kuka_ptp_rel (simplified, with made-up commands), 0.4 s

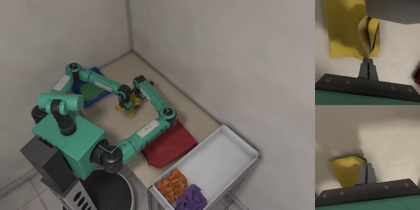R joints 86 16 -94 80 -93 84 82, 641 -18 62, 0 0 -100, -30 -95 0, 3. L joints 85 22 -95 105 -96 84 -115, 514 21 59, -1 0 -100, -30 -95 0, 3. Torso joints 601. Base. Camera -299 -758 1543, 52 33 -79, 54 -84 0

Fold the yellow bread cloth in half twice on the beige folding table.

R: PTP_REL {A1 -0.26, A2 -0.25, A3 -0.11, A4 -0.48, A5 -0.17, A6 -0.24, A7 -0.20}
R: GRIP(0.0)
L: PTP_REL {A1 -1.60, A2 -0.08, A3 -1.11, A4 -1.14, A5 -1.76, A6 -1.40, A7 -0.75}
L: GRIP(0.8)
